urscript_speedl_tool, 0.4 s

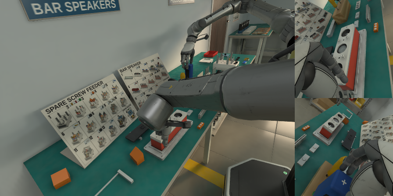R 237 346 1006, 0 100 0, -63 0 -78, 60, tips 12 13 134, 26 89 135, 7 89 135, -11 43 72. L 23 441 444, 0 100 0, -14 0 -99, 7, tips 16 -34 135, 17 -67 135, 7 -47 80, -11 -43 71. Base. Camera 565, -5 49 87, 99 11 0

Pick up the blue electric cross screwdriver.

speedl(in_tool([0.003, 0.000, 0.048, 0.00, 0.00, 0.00]), a=5) # right
rq_move(154) # right
set_thumb([0.003, 0.043, -0.002]) # right
set_index([-0.003, -0.023, 0.000]) # right
set_middle([-0.001, -0.021, -0.002]) # right
set_ring([0.000, 0.000, -0.005]) # right
speedl(in_tool([0.000, 0.000, 0.000, 0.00, 0.00, 0.00]), a=5) # left
rq_move(237) # left
set_thumb([0.000, 0.000, 0.000]) # left
set_index([0.000, 0.000, 0.000]) # left
set_middle([0.000, 0.000, 0.000]) # left
set_ring([0.000, 0.000, 0.000]) # left
set_base([0.000, 0.000, 0.000])
